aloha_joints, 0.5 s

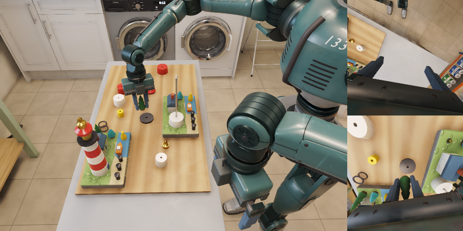R joints 86 45 -107 78 99 -66 -63, 526 -270 946, -1 14 -99, -100 -6 0, 28. L joints 124 53 -117 111 -71 84 -128, 420 240 1149, 0 0 -100, 0 100 0, 110. Torso joints 504. Base. Camera 582 422 1595, -18 -67 -72, -96 27 -1
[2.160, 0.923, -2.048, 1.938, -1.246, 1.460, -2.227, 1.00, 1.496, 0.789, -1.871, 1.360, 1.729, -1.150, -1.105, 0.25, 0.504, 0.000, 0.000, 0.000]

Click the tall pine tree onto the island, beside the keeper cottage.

[2.157, 0.923, -2.050, 1.940, -1.250, 1.456, -2.226, 1.00, 1.482, 1.101, -1.864, 1.587, 1.673, -1.203, -1.569, 0.00, 0.506, 0.000, 0.000, 0.000]
